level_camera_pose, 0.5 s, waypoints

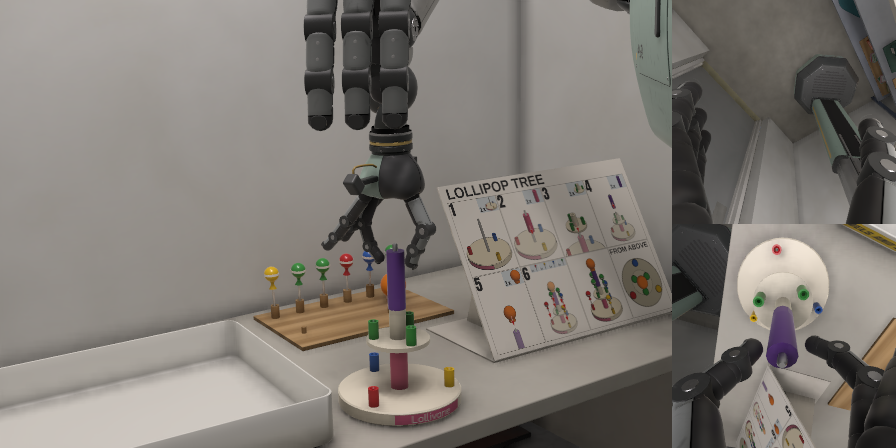R 68 340 1228, 0 100 0, -81 0 59, 36, tips 0 -28 145, 23 100 132, 0 26 146, -23 102 129. L 22 56 625, 0 100 0, 15 0 99, 126, tips 0 76 145, 23 -74 147, 0 -74 147, -23 -74 147. Base. Camera 562, -1 23 97, 100 4 0
R517585557500600500419500559036t500500500i500500500m500500500r500500500 L505514406500600500515500599126t500500500i500500500m500500500r500500500 B500500500

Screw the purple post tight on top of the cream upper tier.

R517585557500600500419500559009t500510500i500503498m500491501
